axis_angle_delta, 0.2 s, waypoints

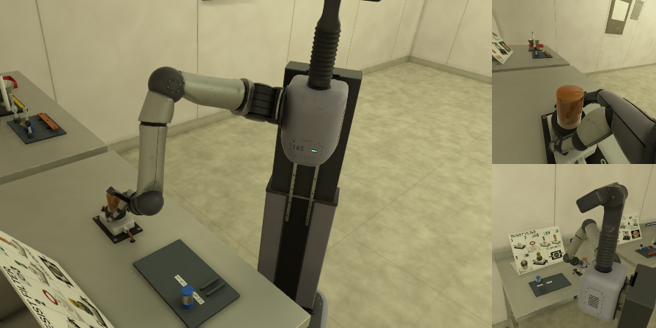R 322 -499 58, 15 -69 -71, -98 -21 0, 68, tips 13 -1 104, 21 80 105, 5 79 106, -9 35 51. Base. Camera 1086 56 776, -83 -20 -52, -27 96 7

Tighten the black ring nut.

position: -0.2 0.0 0.0; rotation: 0.01 0.02 1.00 30.1; thumb: -0.1 0.0 0.0; index: -0.1 0.0 0.0; middle: 0.0 0.0 0.0; ring: 0.0 -0.1 0.3
base: 0.0 0.0 0.0
